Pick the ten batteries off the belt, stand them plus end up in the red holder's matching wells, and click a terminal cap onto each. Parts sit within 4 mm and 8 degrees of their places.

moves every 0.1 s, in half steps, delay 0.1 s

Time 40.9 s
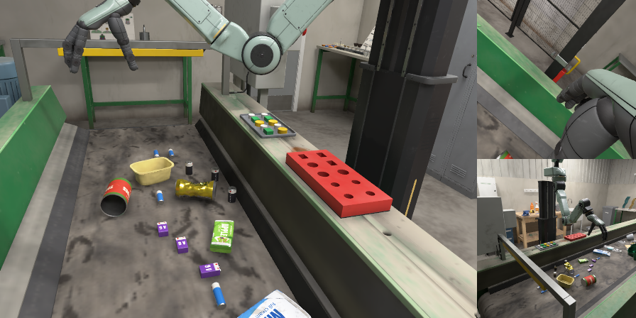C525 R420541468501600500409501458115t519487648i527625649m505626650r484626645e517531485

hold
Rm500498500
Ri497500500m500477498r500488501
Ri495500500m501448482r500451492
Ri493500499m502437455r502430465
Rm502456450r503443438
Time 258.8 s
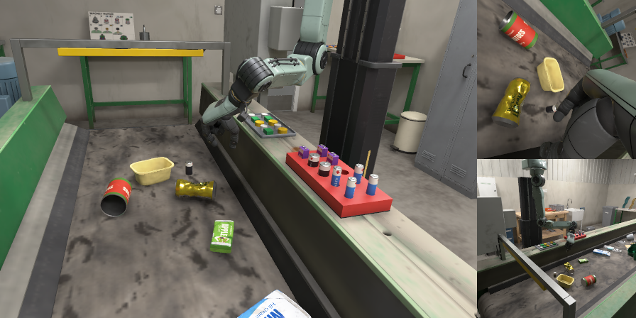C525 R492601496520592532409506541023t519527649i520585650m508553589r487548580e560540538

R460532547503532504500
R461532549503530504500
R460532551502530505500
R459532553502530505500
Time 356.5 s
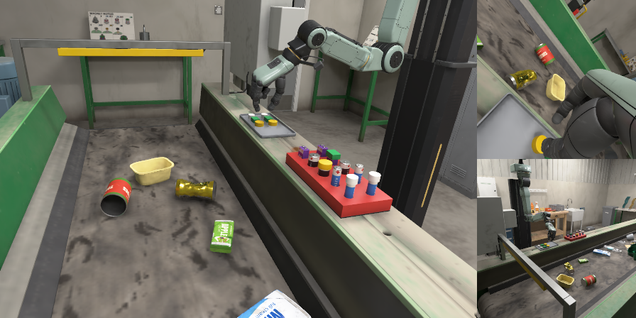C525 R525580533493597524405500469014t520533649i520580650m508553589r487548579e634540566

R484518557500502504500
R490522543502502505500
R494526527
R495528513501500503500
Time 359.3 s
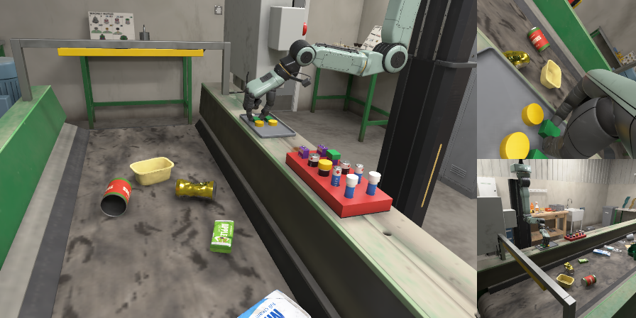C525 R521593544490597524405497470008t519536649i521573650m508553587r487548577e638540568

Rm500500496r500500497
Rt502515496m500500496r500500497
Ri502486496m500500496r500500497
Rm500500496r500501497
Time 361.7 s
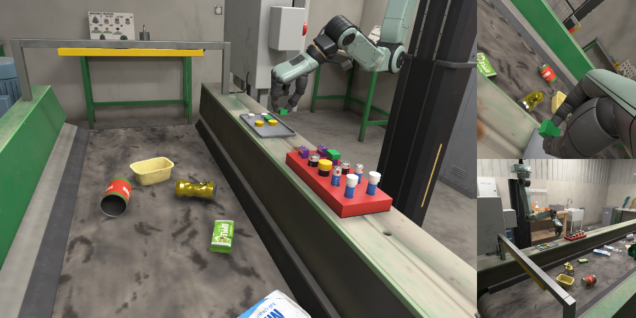C525 R540571496487597520404493472008t519536648i521573650m508554576r487552567e632540559

R540492424496502500500
R540490424495500502500
R540494424496500503500
R540498424495502502500
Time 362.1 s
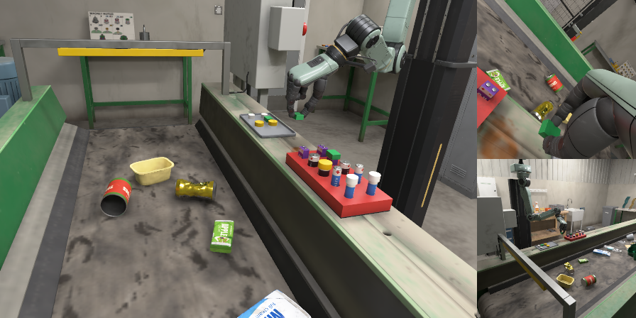C525 R548570481486597518404491473008t519536648i521573650m508554576r487552567e631539552

R542502429495502502500
R542504434496500503500t503515496
R536510444497500501500
R528516454496500500500
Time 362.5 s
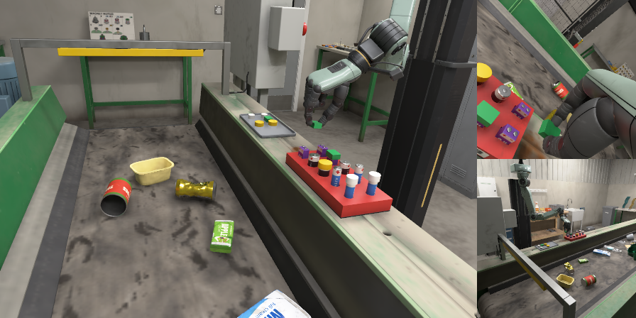C525 R557571466484598515404488474008t520537648i521573650m508554576r487552567e631537545

R520522468
R513526480
R508526490
R504522497
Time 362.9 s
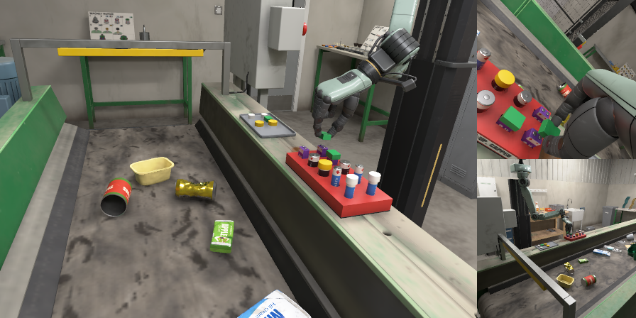C525 R561577461484598514404488475008t520537648i521573650m508554576r487552567e631537543

R500514500
R500508500
R500504500
hold
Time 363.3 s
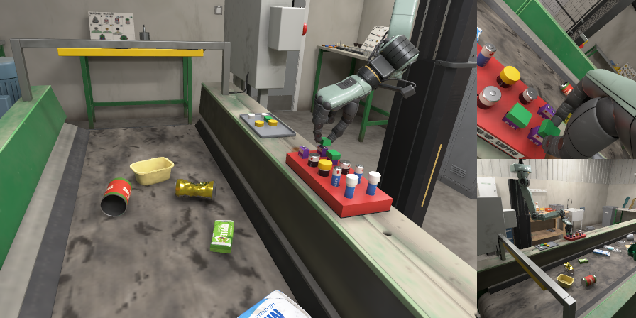C525 R561579461484598514404488475008t520537648i521573650m508554576r487552567e631537544

hold
R500502500504496500500
R500504500509494500500
R500506500
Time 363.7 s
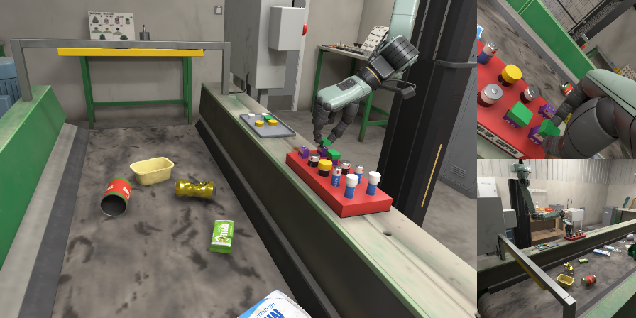C525 R561579461484597517405489472008t520537648i521573650m508554576r487552567e631537543

R500506500
R499504502
R499504502
R500504500
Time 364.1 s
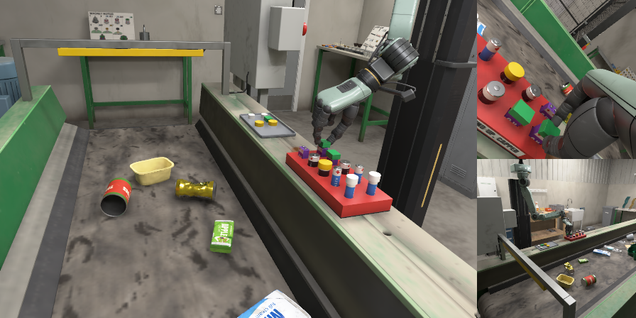C525 R561580461484597517405489472008t520537648i521573650m508554576r487552567e631537543

R499502497
R498500495501500498500
R497502496504500497500
R499504497506500497500
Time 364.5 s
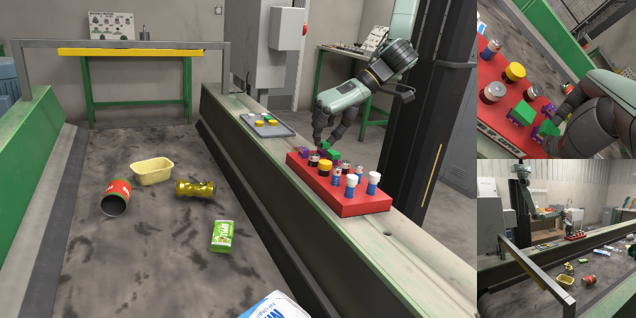C525 R560581460485597518405490471008t520537648i521573650m508554576r487552567e630536542

R499504497507500495500
R497502496507500495500
R498504499507500495500
R499504502505500496500
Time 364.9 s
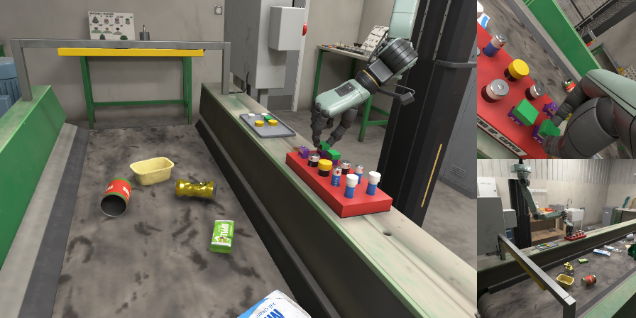C525 R560582460488596524404496471008t520537648i521573650m508554576r487552567e629535538

hold
R500498500
hold
R500500500t501517495i502485495
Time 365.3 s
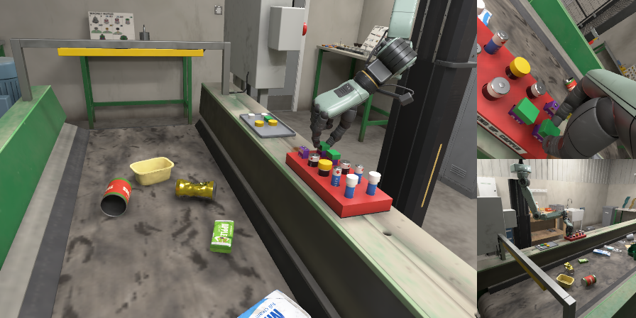C525 R560582460489596525404496471008t520537648i521573650m508554576r487552567e628535538

R500502500503500499500t501518495i502484495
R498504499i503484495
R498504499501500498500
R500506500
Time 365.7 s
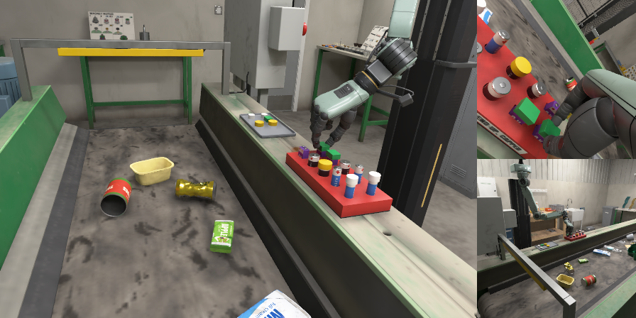C525 R560582460490596526404498471007t519537648i522574650m508554576r487552567e628534537

R502506501
R502508501
hold
R500508500
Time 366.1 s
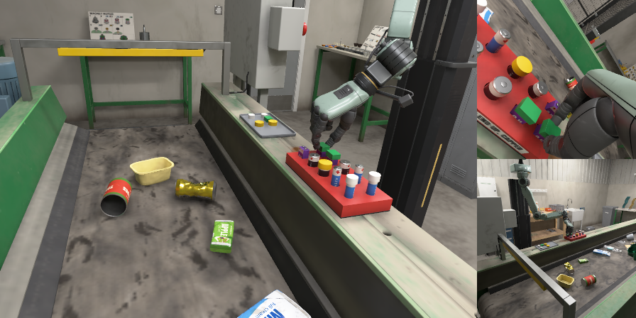C525 R560583460490596526404497471007t519537648i522574650m508554576r487552567e628534537

hold
Rt504517495
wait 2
R499504502t504515496i502485495
R499500502t504514496i502486496
R499498502t503513496i501487496
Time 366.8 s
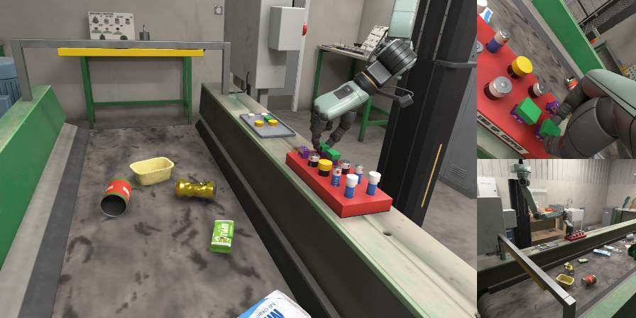C525 R560583460490596526404498471008t519537648i522573650m508554576r487552567e628534537

R500494500i501488496
R500492500t502512497
R500494500
Rt502511497i502489497
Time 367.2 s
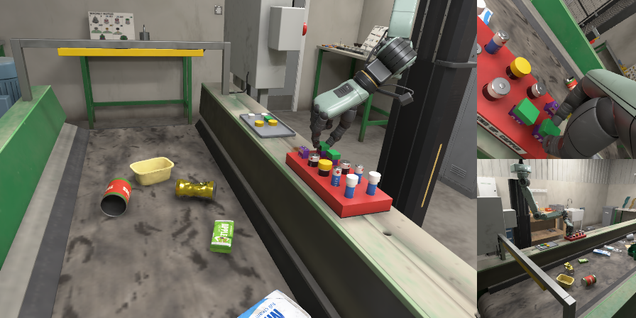C525 R560582460490596526404498471008t520537648i521574650m508554576r487552567e628534537

hold
Rt501512497
hold
hold
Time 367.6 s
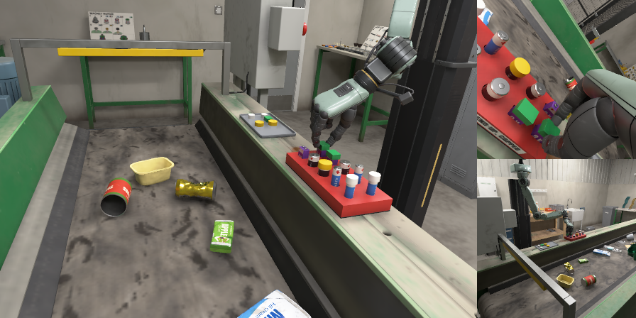C525 R560582460490596526404498471008t521537648i521574650m508554576r487552567e628534537

R500500500t501511497
R500504500
R500506500
R500506500t501510497
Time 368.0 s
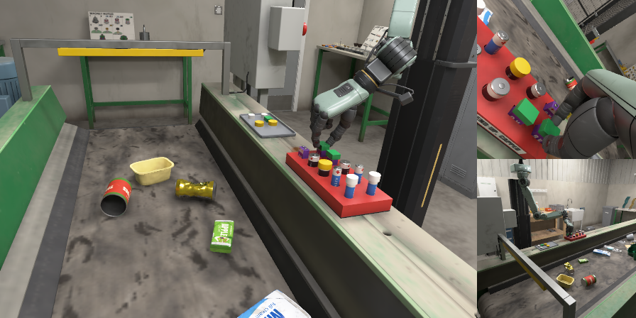C525 R560582460490596526404498471008t521537648i521574650m508554576r487552567e628534537

R500504500t500505499i500495499
Rt501500500i500501500
Rt500499500
hold
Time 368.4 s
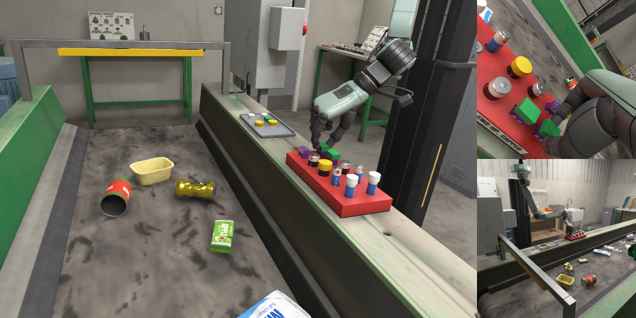C525 R560583460490596526404498471011t520535648i521576650m508554576r487552567e628534537

Rt500499500i500501500
Rt501499500
Rt501497500i500504500
Ri500503500
Ri499503500m500500502r500499502
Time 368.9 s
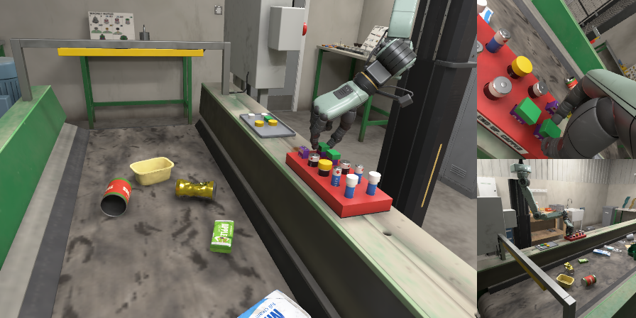C525 R560583460490596526404498471015t521532649i521579650m508554576r487552567e628534537

Rt499500500m500498508r500497507
R500496500m500498509r500497508
R500492500m500500503r500498508
R500484500m500499504r500499505
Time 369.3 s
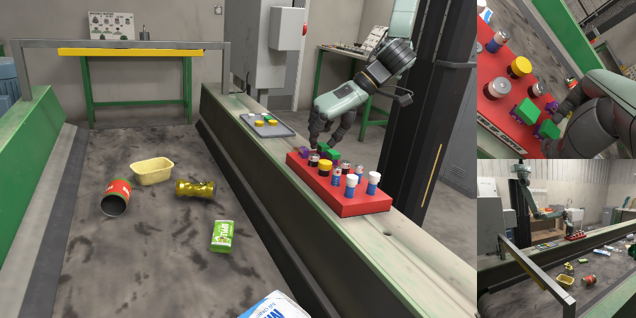C525 R560582460490596526404498471015t520532649i520580651m508552583r487549576e628534537

R499476502m500499504r500500503
R500470500r500500502
R500468500m500500503
R502478501m500501502
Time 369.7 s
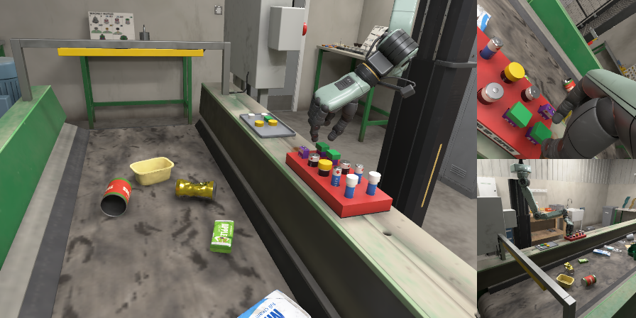C525 R560576460490596526404498471014t520532649i520580651m508551588r487548579e628534536

hold
Rm500501501
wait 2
R497496505
R493492512
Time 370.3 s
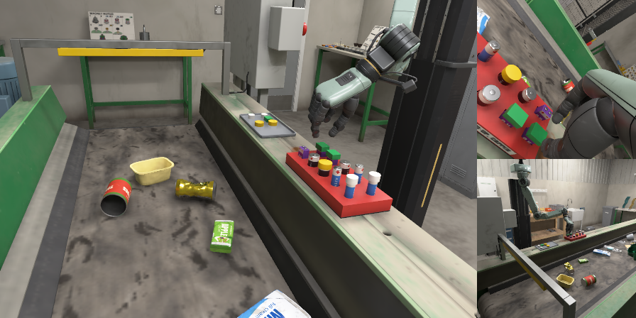C525 R560575460490596526404498471015t520532649i520580651m508552589r487548580e628534536

R487490527501500498500
R480488544
R474488559501500498500
R469492572499498497500
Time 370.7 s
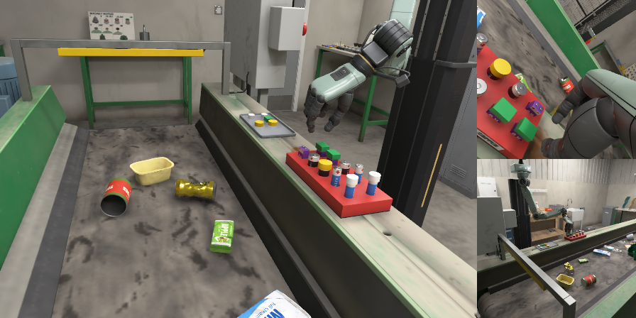C525 R557572468491596526404499471015t520532649i520580651m508552589r487548580e628536542

R468498578500498496500
R469502581502498497500
R471506580501498498500
R473510581499498497500
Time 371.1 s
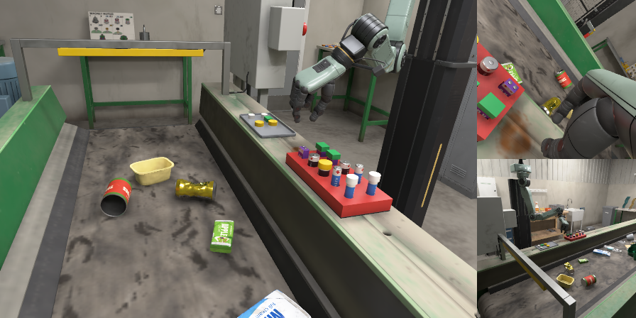C525 R550572485493596526405502469015t520532649i520580651m508552589r487548580e630539553

R473512581
R475512582500498500500
R476512583
R476512583
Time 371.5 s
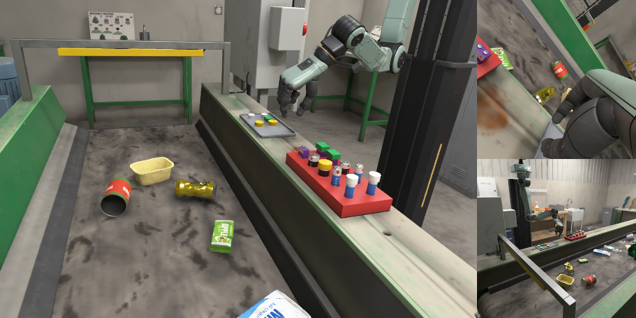C525 R544575504494597525405503467015t520532649i520580651m508552589r487548580e635540562

R476512583
R477512581499500502500
R481510583
R481508583500502504500
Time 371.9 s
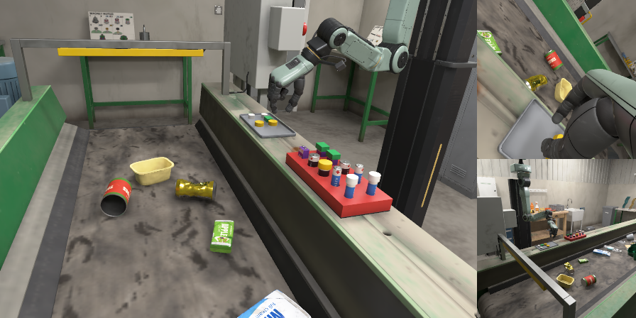C525 R538577525494597524406502467015t520532649i520580651m508552589r487548580e640540568

R483510580500504504500
R485512576500504504500
R487516568502502505500
R489524556502502505500
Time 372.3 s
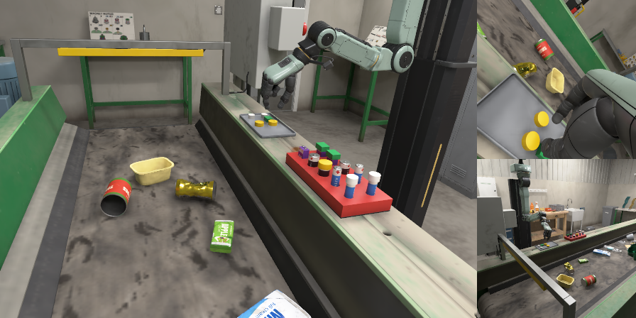C525 R534580542491597524405499469015t520532649i520580651m508552589r487548580e646540570

R493528537
R497530521501502503500
R501526510
R501516503
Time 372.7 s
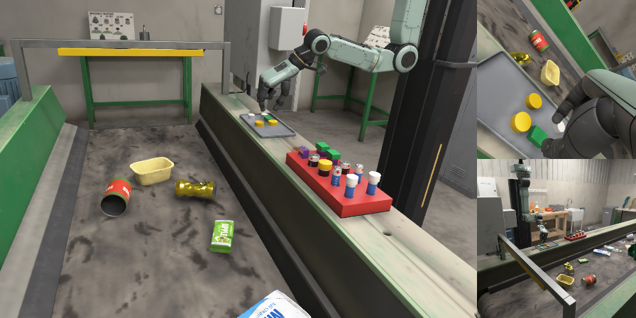C525 R533586547490597524405497470015t520532649i520580651m508552589r487548580e649540571

R500508500
hold
hold
R500502500
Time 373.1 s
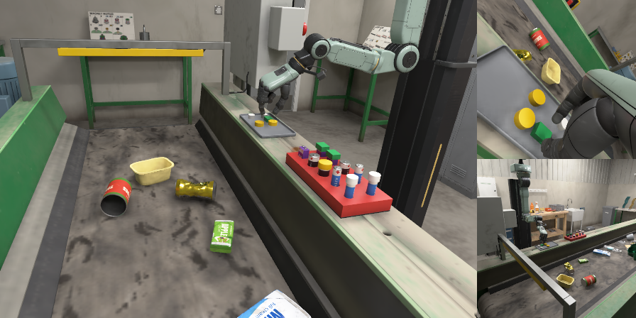C525 R533588548490597524405497470015t520532649i520580651m508552589r487548580e649540571

R500506500
R498512499
R497516501
R499518502
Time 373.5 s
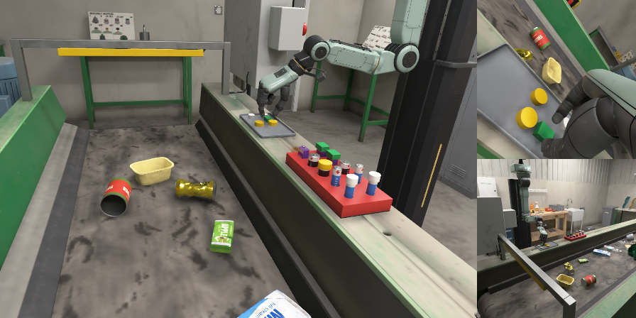C525 R533590548490597524405497470015t520532649i520580651m508552589r487548580e649540571

R500516500
R500512500
R500508500
R502504501
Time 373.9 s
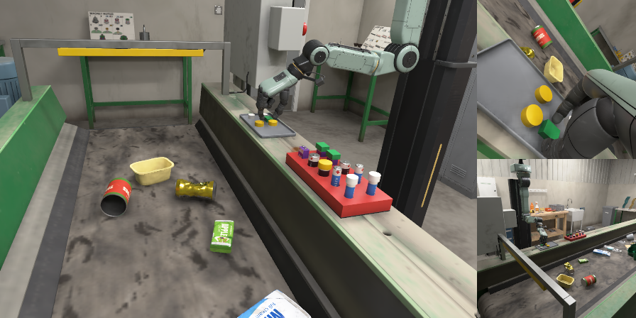C525 R533593548490597524405497470015t520532649i520580651m508552589r487548580e649540571

R502504501
hold
hold
Rt500502501i501495500
Rt500504501i501493500
